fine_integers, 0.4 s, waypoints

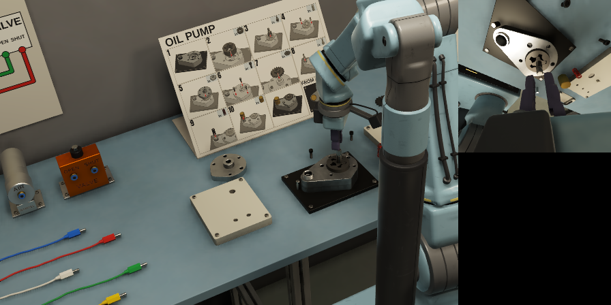R 436 -23 110, 1 -1 -100, 73 -68 1, 15. Camera -518 540 972, 75 -25 -61, -40 -91 -12
43584,-2294,10961,28720,12437,60,1486

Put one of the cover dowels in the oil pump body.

44189,161,11944,31319,1793,59,1486
